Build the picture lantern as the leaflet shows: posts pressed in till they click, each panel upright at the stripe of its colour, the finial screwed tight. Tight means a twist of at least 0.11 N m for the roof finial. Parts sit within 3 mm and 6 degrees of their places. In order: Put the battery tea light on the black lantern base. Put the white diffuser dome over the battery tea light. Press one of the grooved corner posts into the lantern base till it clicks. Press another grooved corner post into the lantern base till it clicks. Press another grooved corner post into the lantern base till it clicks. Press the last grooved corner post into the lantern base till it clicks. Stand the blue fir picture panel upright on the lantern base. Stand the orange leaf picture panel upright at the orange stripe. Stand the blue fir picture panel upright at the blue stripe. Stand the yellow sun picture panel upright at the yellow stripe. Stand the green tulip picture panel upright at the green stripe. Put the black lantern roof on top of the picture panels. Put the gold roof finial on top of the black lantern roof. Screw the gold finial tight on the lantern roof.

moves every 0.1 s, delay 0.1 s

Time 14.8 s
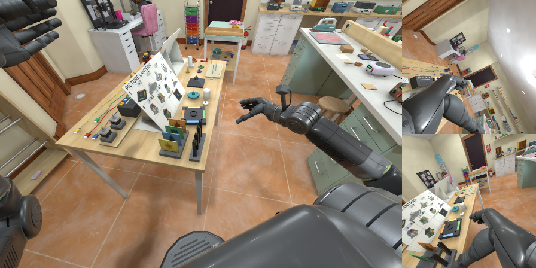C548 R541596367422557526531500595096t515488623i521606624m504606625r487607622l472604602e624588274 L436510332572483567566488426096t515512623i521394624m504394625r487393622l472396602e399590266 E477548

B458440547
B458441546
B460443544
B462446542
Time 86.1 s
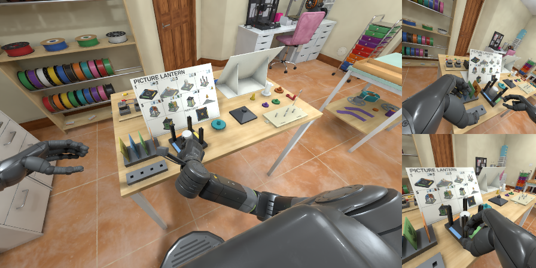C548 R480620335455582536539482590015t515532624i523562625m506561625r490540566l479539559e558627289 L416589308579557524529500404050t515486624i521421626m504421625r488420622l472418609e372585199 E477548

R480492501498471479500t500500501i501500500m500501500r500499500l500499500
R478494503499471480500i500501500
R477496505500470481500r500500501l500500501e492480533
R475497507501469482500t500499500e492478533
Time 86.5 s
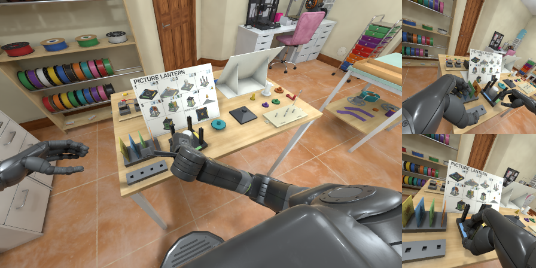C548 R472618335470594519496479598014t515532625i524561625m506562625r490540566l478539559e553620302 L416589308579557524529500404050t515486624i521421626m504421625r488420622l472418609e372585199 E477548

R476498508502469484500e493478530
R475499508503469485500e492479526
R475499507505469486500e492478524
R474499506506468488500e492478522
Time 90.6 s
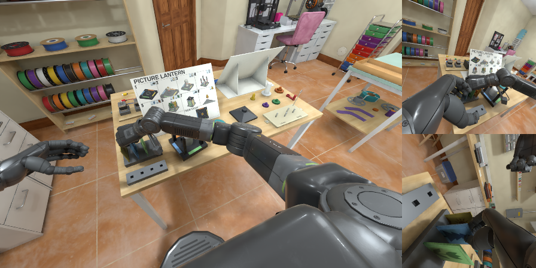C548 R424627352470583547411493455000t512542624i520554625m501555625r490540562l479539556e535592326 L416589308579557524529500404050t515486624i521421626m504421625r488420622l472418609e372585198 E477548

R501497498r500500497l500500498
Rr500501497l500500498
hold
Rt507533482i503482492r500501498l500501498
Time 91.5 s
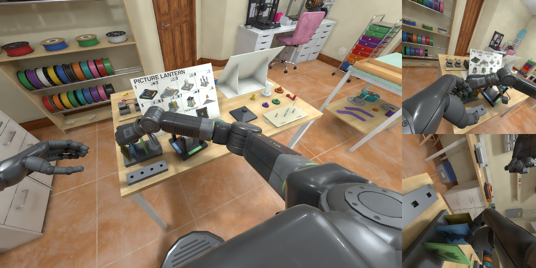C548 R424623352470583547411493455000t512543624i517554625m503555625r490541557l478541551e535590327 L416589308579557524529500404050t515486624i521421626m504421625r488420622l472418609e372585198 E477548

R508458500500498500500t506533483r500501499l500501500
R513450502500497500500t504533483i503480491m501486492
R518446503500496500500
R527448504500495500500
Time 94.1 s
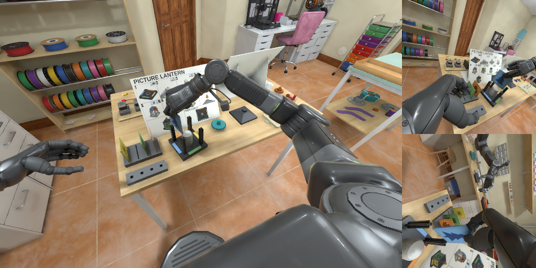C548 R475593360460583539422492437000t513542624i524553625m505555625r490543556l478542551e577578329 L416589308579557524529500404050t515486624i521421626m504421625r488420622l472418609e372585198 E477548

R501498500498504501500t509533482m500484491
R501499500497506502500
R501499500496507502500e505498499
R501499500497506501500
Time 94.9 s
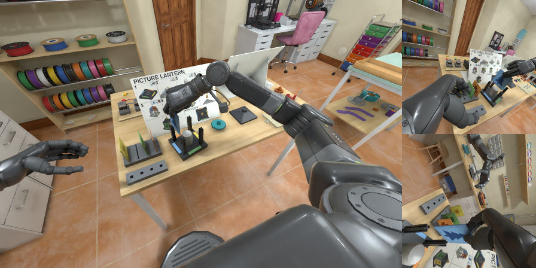C548 R475593360462584538417487446000t514542624i524554625m506555625r490543556l478542551e579578328 L416589308579557524529500404050t515486624i521421626m504421625r488420622l472418609e372585198 E477548

R501505499i496484492m498483490
R501505500
R501505500
R501506500
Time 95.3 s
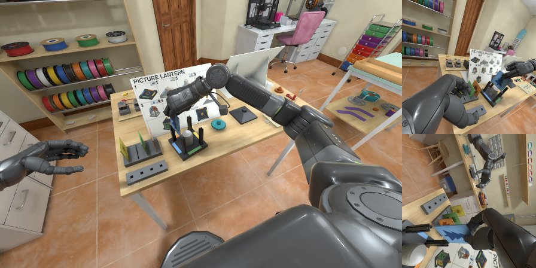C548 R475595360462584538417487446000t515542624i523554625m508554624r490543556l478542551e579579327 L416589308579557524529500404050t515486624i521421626m504421625r488420622l472418609e372585198 E477548

R501506499
R501506499
R501499499
hold
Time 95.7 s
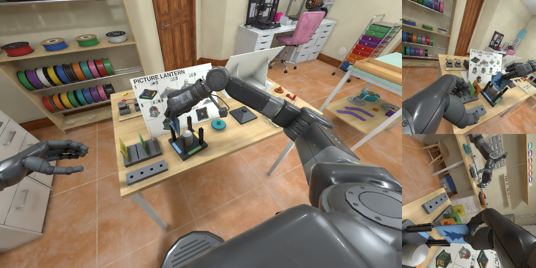C548 R475597360462584538417487446000t515542624i523554625m508554624r490543556l478542551e580580327 L415589308579557524529500404050t515486624i521421626m504421625r488420622l472418609e372585198 E477548

hold
Rt508533482i497483492m497482490
hold
hold
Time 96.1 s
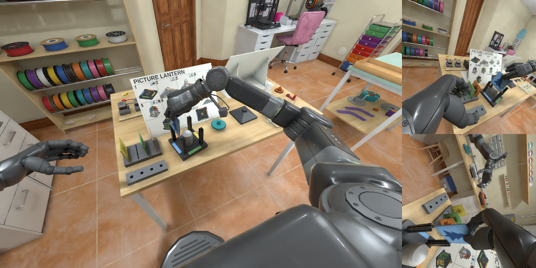C548 R475596360462584538417487446000t515542624i525554625m506554624r490543556l478542551e579579327 L416589308579557524529500404050t515486624i521421626m504421625r488420622l472418609e372585198 E477548

Ri494486493m499484491
R501496499
R501492499
R501488500i497482491m498484490
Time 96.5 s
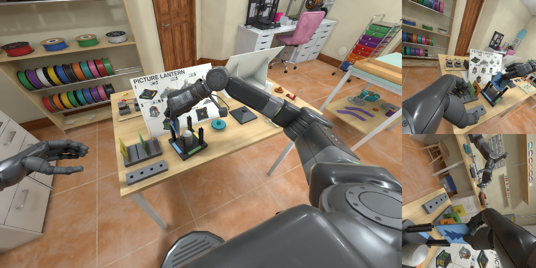C548 R475596360462584538417487446000t516543624i522555625m508554624r490543556l478542551e579579327 L416589308579557524529500404050t515486624i521421626m504421625r488420622l472418609e372585198 E477548

R501489500
Rt506532483i498480491m498485492
R501497499i500479490m501489494
hold
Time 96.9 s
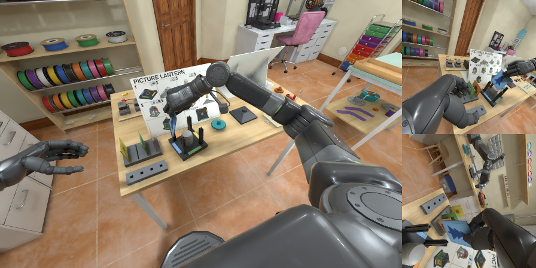C548 R475593360462584538417487446000t518542624i523555625m506552624r490543556l478542551e579578328 L416589308579557524529500404050t515486624i521421626m504421625r488420622l472418609e372585198 E477548

Rt504533482i496483492m498485491
hold
R501499500501498498500
R500498500503494496500t502533482i493486494m500487493
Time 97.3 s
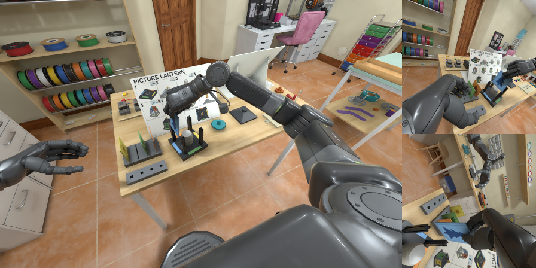C548 R475593360462584538417487445000t519542624i529553625m504553624r490543556l478542551e579578328 L416589308579557524529500404050t515486624i521421626m504421625r488420622l472418609e372585198 E477548

R500498500504491495500
R500499501505490494500t501534482i492486494m503489494
R500499501505490494500i493483492m504490495
R500499501505490493500
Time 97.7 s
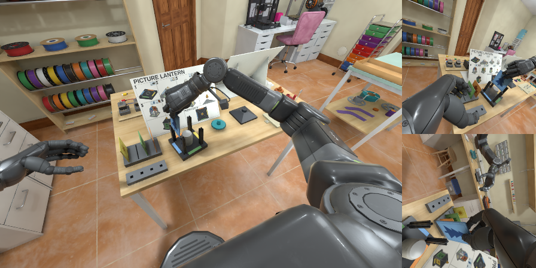C548 R475593360464585539423497436000t519543624i526556626m504553624r490543556l478542551e575576330 L416589308579557524529500404050t515486624i521421626m504421625r488420622l472418609e372585198 E477548

R500498500504492495500t500532483i493481491m500487492
Ri491484493m499485491
R501500499
R501502499
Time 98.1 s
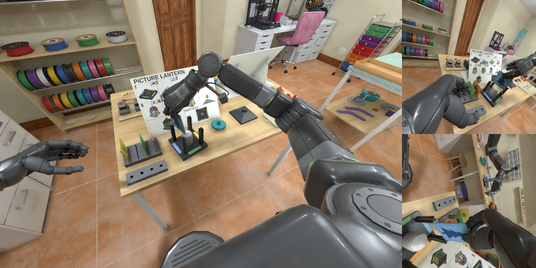C548 R475592360465585539430503429000t520542624i528554625m509553625r490543556l478542551e572574331 L416589308579557524529500404050t515486624i521421626m504421625r488420622l472418609e372585198 E477548

R501504499t499533483i492483492
R501505500
R501505500i495480491
R502505500t498532483i500479489m497490494
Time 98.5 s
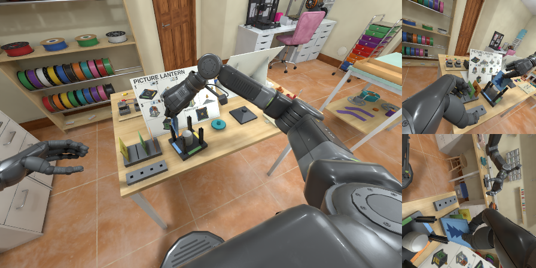C548 R475594360465585539429503429000t519543624i518555625m507550623r490543556l478542551e572575331 L416589308579557524529500404050t515486624i521421626m504421625r488420622l472418609e372585198 E477548

R502505499
R501505499t496533482i494482491
R501505499m502492496
R501504500
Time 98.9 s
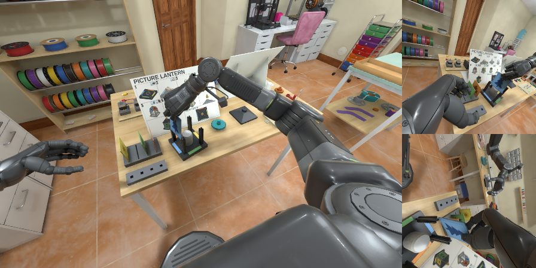C548 R475597360465585539429503429000t521541625i527554625m502550623r490543556l478542551e573577331 L416589308579557524529500404050t515486624i521421626m504421625r488420622l472418609e372585198 E477548

R502503500t494534481i492485493
hold
hold
R501499499t495532482i497480490
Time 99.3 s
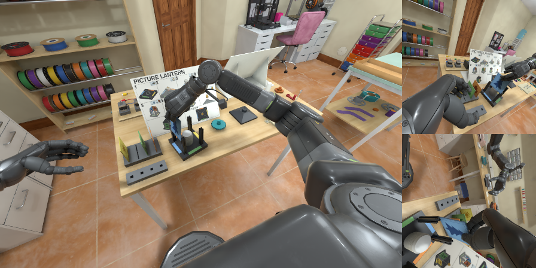C548 R475598360465585539429503429000t519543624i521556626m506551624r490543556l478542551e573577330 L416589308579557524529500404050t515486624i521421626m504421625r488420622l472418609e372585198 E477548

Rt494531483i498478489
hold
hold
Rt493532483i496479490
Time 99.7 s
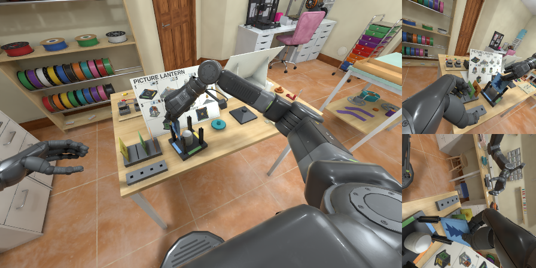C548 R475598360465585539429503429000t519543624i523556625m506551624r490543556l478542551e573577330 L416589308579557524529500404050t515486624i521421626m504421625r488420622l472418609e372585198 E477548

hold
hold
R501506499t492533482i495482492
R501515499
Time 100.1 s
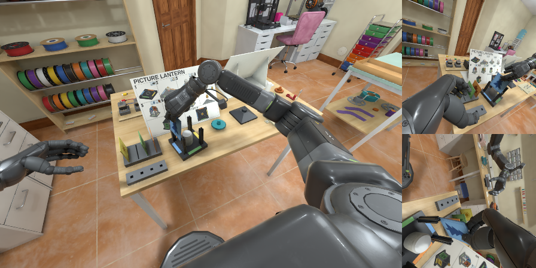C548 R475598360465585539429503429000t519542625i525554625m506551624r490543556l478542551e573577330 L416589308579557524529500404050t515486624i521421626m504421625r488420622l472418609e372585198 E477548

R502523499
R502525500
R502527500
R502528500t491533481m499493496
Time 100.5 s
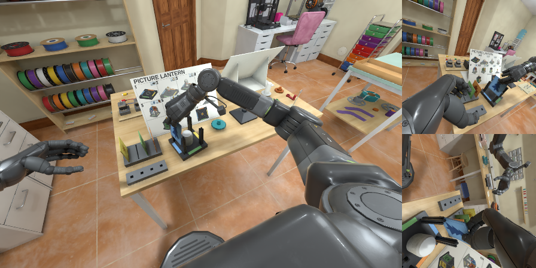C548 R475607360465585539429503429000t519542625i525555626m506551624r490543556l478542551e574582328 L416589308579557524529500404050t515486624i521421626m504421625r488420622l472418609e372585198 E477548

R502528501
R503527501501499499500e502507496
R503521501t490532482m500492496
R503515501
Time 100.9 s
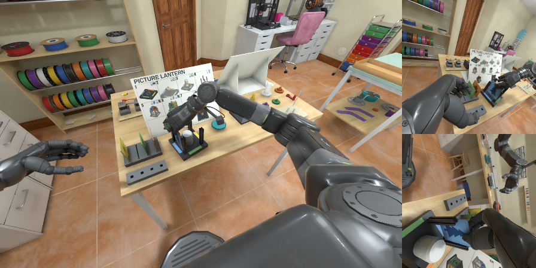C548 R475617360465585539430503429000t519543624i526556626m505552624r490543556l478542551e574585327 L416589308579557524529500404050t515486624i521421626m504421625r488420622l472418609e372585198 E477548

R502511501t489531483i494480491
R502509502
Ri494479490
R502502502
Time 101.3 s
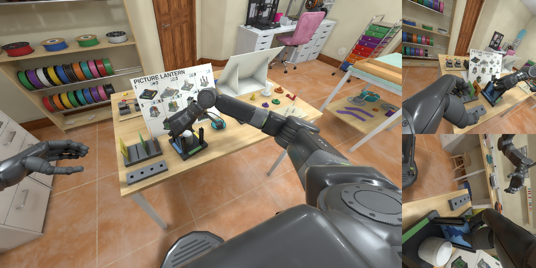C548 R474621360465585539430504429000t518543624i525557626m505552624r490543556l478542551e574587326 L416589308579557524529500404050t515486624i521421626m504421625r488420622l472418609e372585199 E477548

hold
Ri495478489
hold
R502501502t495516493i498488495m500496498
R502500502t501500500i501500500m500499500
Rt500499500i500501500m500501500
Rt499498500i500501500m500501500
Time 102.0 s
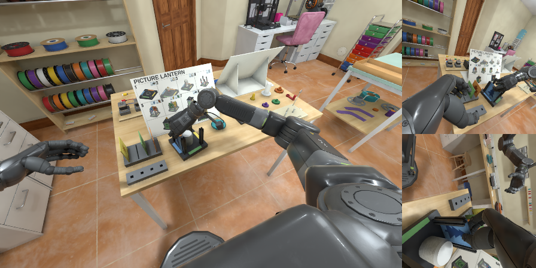C548 R475621360465585539430504429000t520541625i525558626m505553625r490543556l478542551e574587326 L416589308579557524529500404050t515486624i521421626m504421625r488420622l472418609e372585198 E477548

Rt498498500i499501500m500502500
Rt499498500i500502500m500503500
R501499499t498490499i500506499m500508500r500498504l501498502
Rt497491500i499506499l500499503
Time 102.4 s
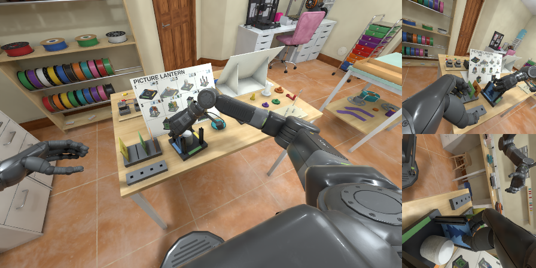C548 R475622360465585539430504429007t518538624i524561626m505557624r490542556l478541552e574587326 L416589308579557524529500404050t515486624i521421626m504421625r488420622l472418609e372585198 E477548

Rt497494500i500502499m501505501r500498507l501498505
Ri500499500l500500504
Ri500498500r500500504l500500502
R501498499r500500502l500500502
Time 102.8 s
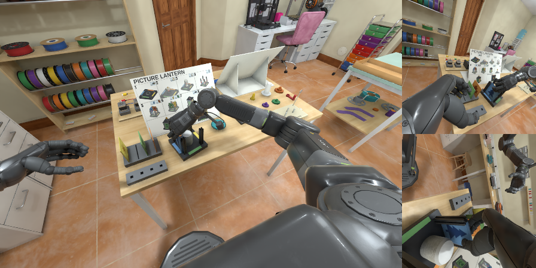C548 R475622360465585539430504429017t515532624i524563625m506562625r490540563l478540557e574587326 L416589308579557524529500404050t515486624i521421626m504421625r488420622l472418609e372585198 E477548

R504491496i500499500r500500502
R505484493500501500500i500499500r500500502
R496481491498504501500l500500501
R481484491496508501500
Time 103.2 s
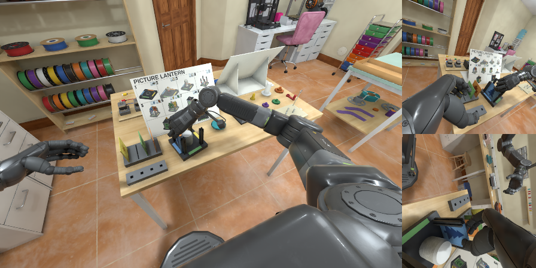C548 R475617358466585539428503430016t515532624i524562625m506562625r490540566l478540558e576585326 L415589308579557524529500404050t515486624i521421626m504421625r488420622l472418609e372585198 E477548

R463491494495512502500
R452498497495515502500l501500501
R447503499494516502500
R451502499494515502500l501499501
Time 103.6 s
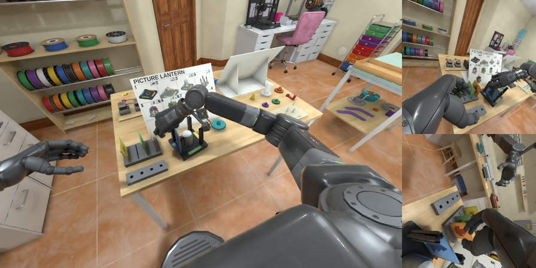C548 R459616357471588539417497444016t515532624i524562625m506562625r490541566l479540559e563587329 L416589308579557524529500404050t515486624i521421626m504421625r488420622l472418609e372585198 E477548

R462502499496512501500
R474501499498508501500
R487500500499504501500
hold
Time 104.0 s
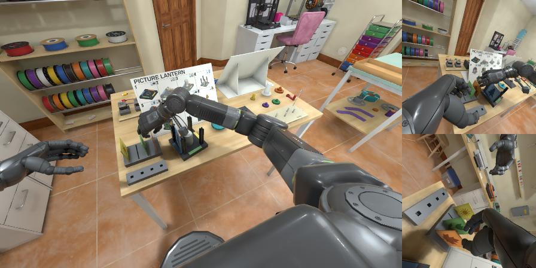C548 R447617357475589538411494455016t515532624i524562625m506562625r490541566l479539560e552588330 L416589308579557524529500404050t515486624i521421626m504421625r488420622l472418609e372585198 E477548

hold
hold
hold
hold
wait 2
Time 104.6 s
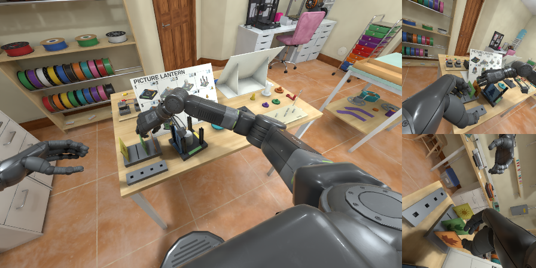C548 R447617357474589538411493455016t515532624i524562625m506562625r490541566l479539560e552588330 L416589308579557524529500404050t515486624i521421626m504421625r488420622l472418609e372585198 E477548

R502499500
hold
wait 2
R501505502
R500512505
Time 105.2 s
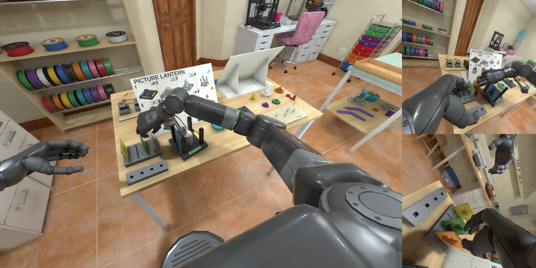C548 R447617357474589538411493455016t515532624i524562625m506562625r490541566l479539560e552588330 L416589308579557524529500404050t515486624i521421626m504421625r488420622l472418609e372585198 E477548

R499517507
R498517508
R497516507
R497513505t500503500i500497500m500497500
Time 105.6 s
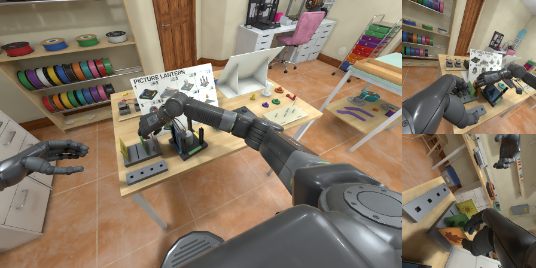C548 R446624360474589537411493455016t515532624i524562625m506562625r490541566l479539560e550590329 L416589308579557524529500404050t515486624i521421626m504421625r488420622l472418609e372585198 E477548

R499508503t500505500i500495500m500495500
Rt500505500i500495500m500495500
R501500500t500505500i500495500m500495500
Rt500505500i500495500m500495500
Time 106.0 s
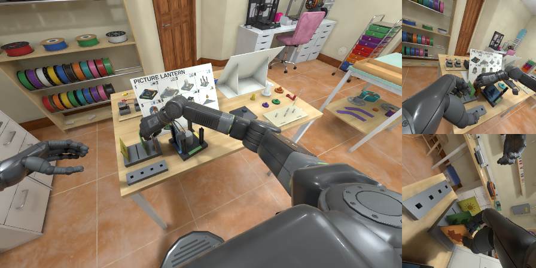C548 R445627361474589538411493455005t515537625i524557626m506557626r490541566l479539560e549591328 L416589308579557524529500404050t515486624i521421626m504421625r488420622l472418609e372585198 E477548

Rt500505500i500494500m500495500
R501499500m500495500
Rt501513495i498494497m499494497r500500499l500500499e501497502
Rt503526488i497489494m499490493r500500497l500500497
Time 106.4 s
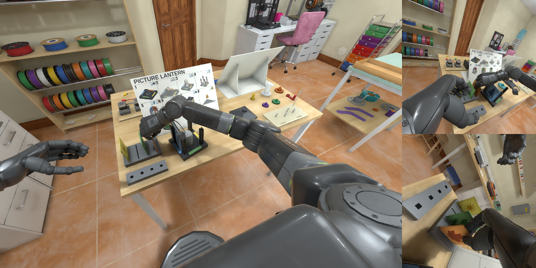C548 R445627361474589538411493455000t515539625i524553626m506553626r490540566l479539560e549591328 L416589308579557524529500404050t515486624i521421626m504421625r488420622l472418609e372585198 E477548

Rt505535481i496484492m498485490
Rt505533482i496484492r500500497l501500497
Ri494483492m497484490r500500497l501501497
R502494499t503532483m496484491
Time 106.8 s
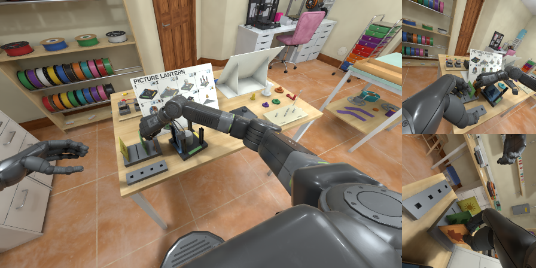C548 R445627361474589538411493455000t516541624i524553625m509553625r490540562l479539556e549590329 L416589308579557524529500404050t515486624i521421626m504421625r488420622l472418609e372585198 E477548

R502486499r500500497l500500498
R503476501500502500500l500500498
R505471504500506500500r500501497l500500498
R509469508500511500500
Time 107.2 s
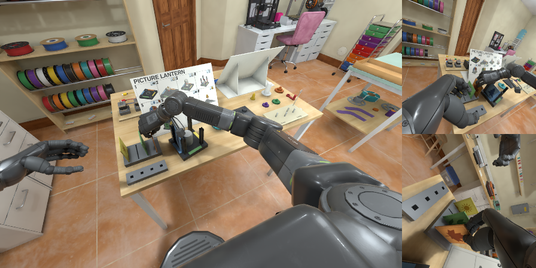C548 R446619362476589538409493458000t516541624i526552625m507553625r490540559l479540553e550587330 L416589308579557524529500404050t515486624i521421626m504421625r488420622l472418609e372585198 E477548

R513472511500517500500
R516474514500521500500m498483490r499501498l500501499
R517476515500523500500
R517476515500523500500
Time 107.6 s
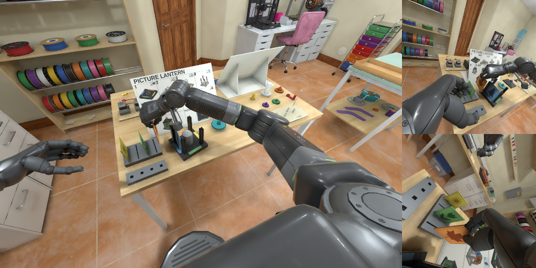C548 R451609367486589543402493483000t516541624i526552625m506553625r490542557l479541552e554583332 L416589308579557524529500404050t515486624i521421626m504421625r488420622l472418609e372585198 E477548

R517476515500523500500t505533482r500501499l500501499
R517476516500523500500
R517476516500523500500
R517476516500523500500
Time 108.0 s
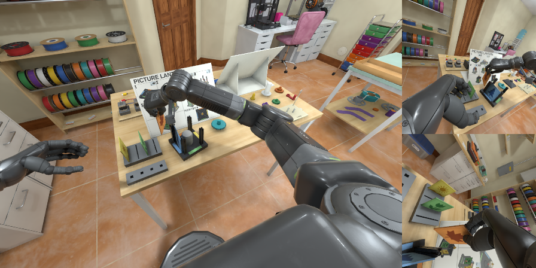C548 R458600374500589545401493514000t516541624i526552625m506553625r490542556l478542551e555580333 L416589308579557524529500404050t515486624i521421626m504421625r488420622l472418609e372585198 E477548

R516476515501522500500
R517478513501522500500
R518480511500523500500
R519485507500523500500i493483491r500501500
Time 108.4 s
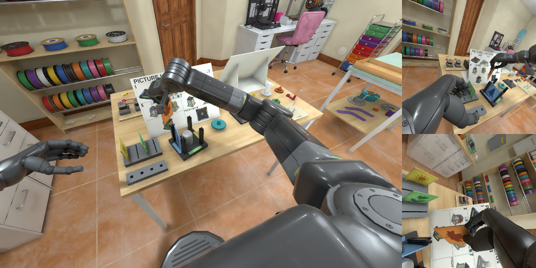C548 R465592379514589543410493543000t516541624i526552625m506553625r490543556l478542551e553576334 L416589308579557524529500404050t515486624i521421626m504421625r488420622l472418609e372585198 E477548

R520489503500523499500
R521496498500522499500
R521501493500522500500
R519504491500519500500e500500500
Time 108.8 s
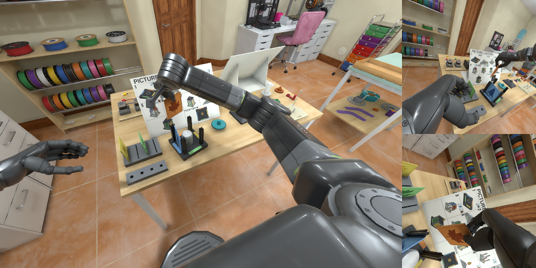C548 R473590379526589537427493568000t515541624i521554625m506553625r490543556l478542551e551575334 L416589308579557524529500404050t515486624i521421626m504421625r488420622l472418609e372585198 E477548

R515504491500514500500
R510503494500509499500
hold
R502500499
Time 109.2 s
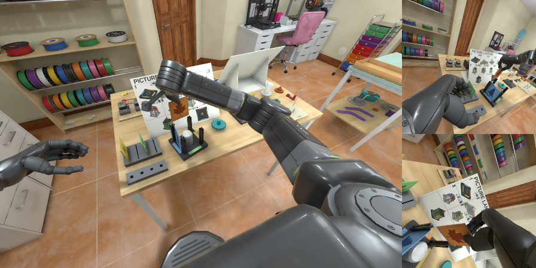C548 R477592376531589532438493578000t515541624i521554625m506553625r490543556l478542551e551576335 L416589308579557524529500404050t515486624i521421626m504421625r488420622l472418609e372585198 E477548

hold
hold
R502499499500497500500
R501499499499493501500
R501499498498492501500
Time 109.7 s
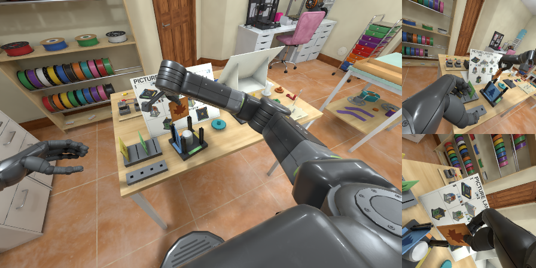C548 R477592376530589533435494575000t515541624i521554625m506553625r490543556l478542551e553576334 L416589308579557524529500404050t515486624i521421626m504421625r488420622l472418609e372585198 E477548

hold
R501500499t505532483i498482492
R501502500
R501504500
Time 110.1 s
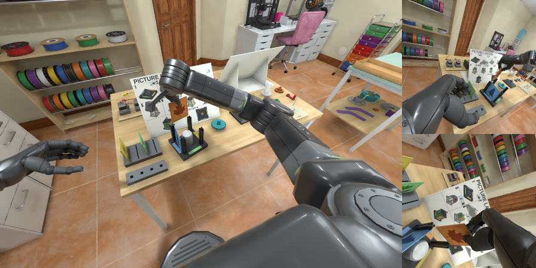C548 R477592376528590533432495573000t516541624i525553625m506553625r490543556l478542551e554576334 L416589308579557524529500404050t515486624i521421626m504421625r488420622l472418609e372585198 E477548

R502504499
R502504499
R502504499
R501504500
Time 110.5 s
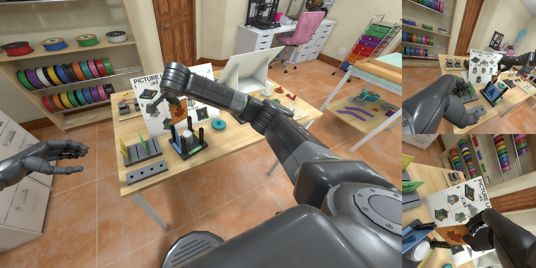C548 R477594376528590533432495573000t516541624i526552625m506553625r490543556l478542551e554577334 L416589308579557524529500404050t515486624i521421626m504421625r488420622l472418609e372585198 E477548

R501504500
R501504499
R502505499
R502505499
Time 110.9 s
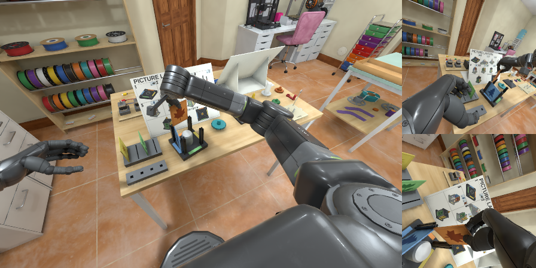C548 R477596376528590533432495573000t516541624i526552625m506553625r490543556l478542551e554578334 L416589308579557524529500404050t515486624i521421626m504421625r488420622l472418609e372585198 E477548

R502505500
R502504499
R502503500
Ri493482491
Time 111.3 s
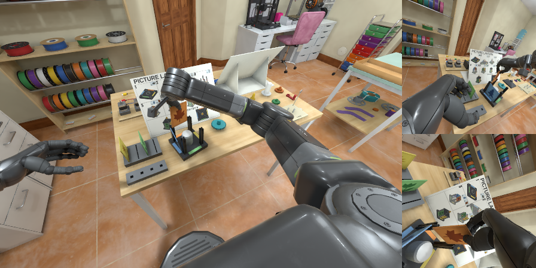C548 R477598376528590533432495573000t516541624i526552625m506553626r490543556l478542551e555579333 L416589308579557524529500404050t515486624i521421626m504421625r488420622l472418609e372585198 E477548

hold
hold
hold
hold
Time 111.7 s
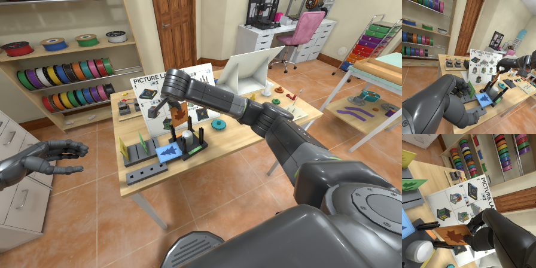C548 R477598376528590533432495573000t515541624i523553625m506553626r490543556l478542551e555579333 L416589308579557524529500404050t515486624i521421626m504421625r488420622l472418609e372585198 E477548

R501500499
R501506499
R501514499
R502522500
